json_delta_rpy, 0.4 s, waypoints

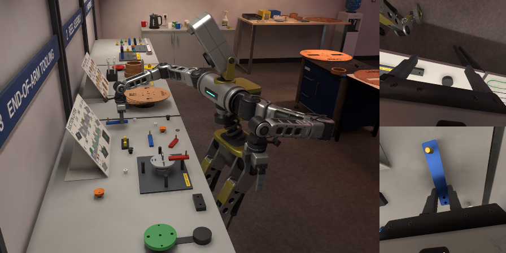R 408 -517 43, 0 0 -100, -21 -98 0, 23. L 198 470 188, 0 0 -100, 27 96 0, 110. Base. Camera 875 1262 877, -42 -80 -43, -89 45 2

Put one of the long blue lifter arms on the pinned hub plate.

{"right": {"position": {"x": -4.2, "y": 146.0, "z": 28.9}, "rotation": {"roll": 0.2, "pitch": 0.0, "yaw": 20.1}, "grip": 0.00}, "left": {"position": {"x": 0.1, "y": 0.2, "z": 0.1}}, "base": {"forward": -0.1, "left": 0.0, "turn_left": 0.0}}
